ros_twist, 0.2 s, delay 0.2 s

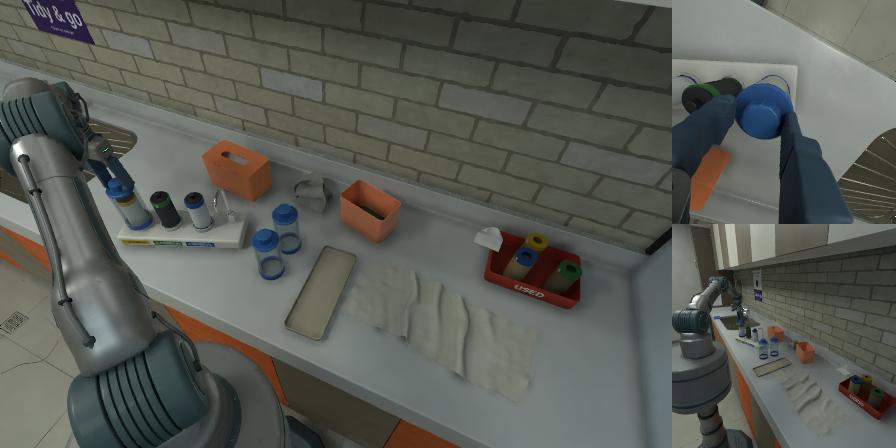R 348 663 209, 1 0 -100, -26 96 0, 55. Base. Camera 49 -263 901, 56 33 -76, 53 -85 1

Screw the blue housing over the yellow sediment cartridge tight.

twist: {linear: {x: -0.028, y: -0.031, z: 0.003}, angular: {x: -0.01, y: 0.01, z: 1.53}}
gripper: {position: 0.055}
cmd_vel: {linear: {x: 0.000, y: 0.000}, angular: {z: 0.00}}
